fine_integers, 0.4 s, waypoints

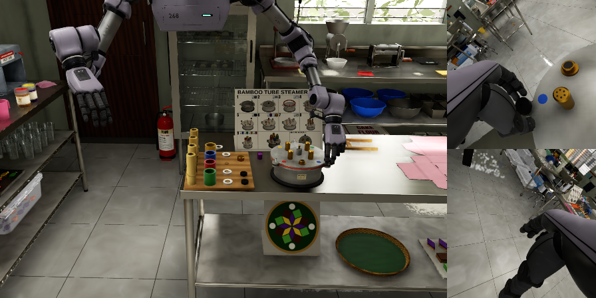R 481 -310 413, 0 0 -100, 82 57 0, 96, tips 15 -12 123, 26 105 124, 5 106 125, -16 106 122, -40 102 103. L 279 506 118, -2 0 -100, -98 21 1, 40, tips 15 -19 124, 23 -74 126, 5 -74 126, -11 -40 66, -27 -38 59. Base. Camera 1582 -103 806, -90 13 -43, 14 99 0
48062,-31039,41337,-14540,-27827,-29,9600,1504,-1202,12307,2592,10545,12443,500,10623,12530,-1610,10621,12173,-3973,10204,10318,27909,50580,11764,19619,-24364,-126,3986,1493,-1936,12442,2294,-7426,12552,500,-7419,12555,-1130,-3992,6576,-2705,-3764,5947,0,0,0

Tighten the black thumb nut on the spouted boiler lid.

48079,-31024,41341,-14543,-27832,-20,9600,1500,-1194,12310,2591,10539,12445,500,10618,12531,-1610,10615,12175,-3972,10200,10320,28059,50524,11875,25716,-17987,-34,3979,1486,-1949,12442,2334,-7391,12552,500,-7425,12551,-1155,-4055,6517,-2728,-3744,5889,7,-1,1
